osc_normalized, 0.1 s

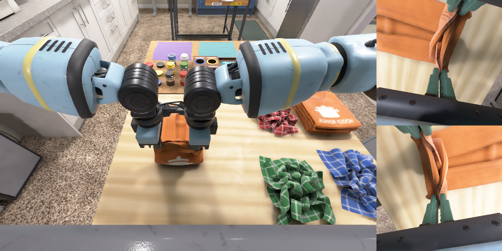R 431 -26 870, 1 0 -100, 100 0 1, 6. L 433 91 875, 1 0 -100, -100 0 -1, 5. Base. Head 0 53. Camera 199 0 1270, 61 0 -80, 0 -100 0

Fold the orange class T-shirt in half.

[0.094, 0.000, 0.008, 0.001, 0.005, 0.000, 0.86, 0.090, -0.001, 0.004, 0.000, 0.000, 0.000, 0.97, 0.000, 0.000, 0.000, 0.000, 0.000]
